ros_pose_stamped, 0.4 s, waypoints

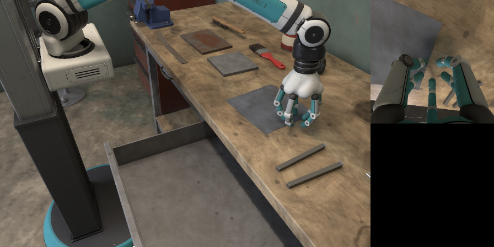R 601 -476 185, 1 -9 -100, -51 -85 7, 42, tips 0 -29 147, 27 -9 146, 17 23 146, -17 23 146, -27 -9 147. Camera 67 -951 702, 29 72 -63, 92 -39 -3
pose: {position: {x: 0.6010, y: -0.4764, z: 0.1849}, orientation: {x: 0.963, y: -0.266, z: 0.014, w: 0.041}}
gripper: {position: 0.0416}
thumb: {thumb_x: 0.0000, thumb_y: -0.0290, thumb_z: 0.1466}
index: {index_x: 0.0269, index_y: -0.0090, index_z: 0.1464}
middle: {middle_x: 0.0169, middle_y: 0.0231, middle_z: 0.1463}
ring: {ring_x: -0.0170, ring_y: 0.0232, ring_z: 0.1465}
little: {little_x: -0.0268, little_y: -0.0085, little_z: 0.1466}

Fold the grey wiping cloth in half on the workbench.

pose: {position: {x: 0.6020, y: -0.4844, z: 0.1854}, orientation: {x: 0.963, y: -0.267, z: 0.014, w: 0.041}}
gripper: {position: 0.0505}
thumb: {thumb_x: 0.0000, thumb_y: -0.0345, thumb_z: 0.1466}
index: {index_x: 0.0327, index_y: -0.0102, index_z: 0.1464}
middle: {middle_x: 0.0199, middle_y: 0.0275, middle_z: 0.1463}
ring: {ring_x: -0.0200, ring_y: 0.0284, ring_z: 0.1465}
little: {little_x: -0.0329, little_y: -0.0104, little_z: 0.1465}
